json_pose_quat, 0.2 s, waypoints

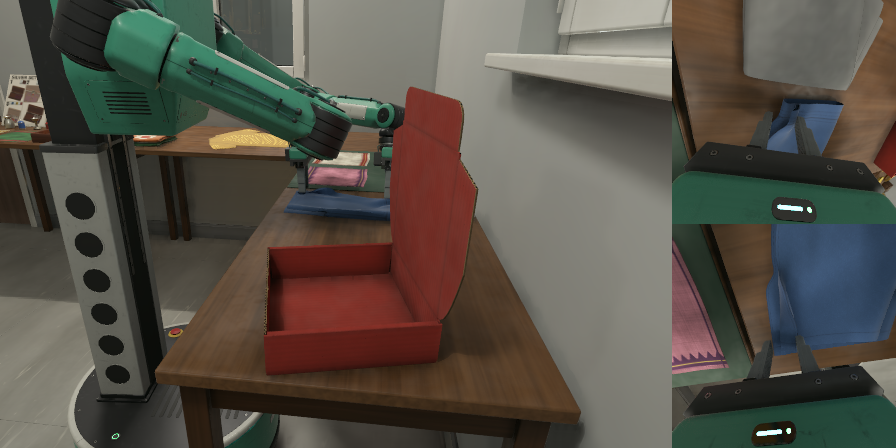R 357 212 28, 5 1 -100, -10 -99 -1, 34. L 597 128 36, -3 -34 -94, -10 -93 34, 34. Base. Camera 458 -975 404, 0 92 -39, 100 1 2
{"right": {"position": [0.357, 0.212, 0.028], "rotation": [0.004, -0.998, 0.052, -0.024], "gripper": 0.034}, "left": {"position": [0.597, 0.128, 0.036], "rotation": [0.174, 0.983, -0.052, -0.007], "gripper": 0.034}, "base": [0.000, 0.000, 0.000]}

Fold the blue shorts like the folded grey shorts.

{"right": {"position": [0.358, 0.223, 0.029], "rotation": [0.008, -0.998, 0.048, -0.035]}, "left": {"position": [0.598, 0.139, 0.036]}}
